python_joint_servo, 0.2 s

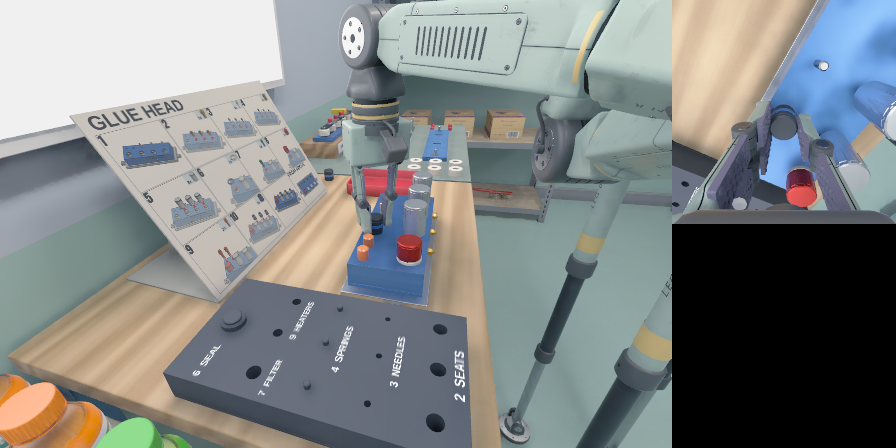R joints -97 108 68 128 -118 -95 23, 526 153 42, 0 0 -100, -86 -51 0, 24. Torso joints 588. Base. Camera 434 593 277, 30 -82 -48, -95 -31 -6
arm.servo_j([-1.686, 1.892, 1.193, 2.235, -2.057, -1.653, 0.404])
arm.gripper.move(0.024)
torso.move(0.588)
base.move(0.000, 0.000, 0.000)

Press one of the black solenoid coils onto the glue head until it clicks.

arm.gripper.move(0.035)
